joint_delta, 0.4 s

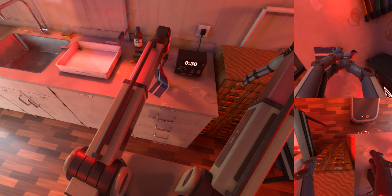R joints 26 114 166 0 -114 -116, 531 -409 1155, 0 0 -100, 0 100 0, 126, tips 0 -75 146, 12 74 147, -12 74 147. L joints -9 99 196 -1 -94 165, 673 70 1022, 10 0 -100, 91 -41 9, 0, tips 0 2 142, 12 -7 145, -12 0 143. Torso joints 655. Camera 31 15 1615, 56 12 -82, 21 -98 0

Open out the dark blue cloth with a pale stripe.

L530466526504525488500t500484490i500517492m500510495
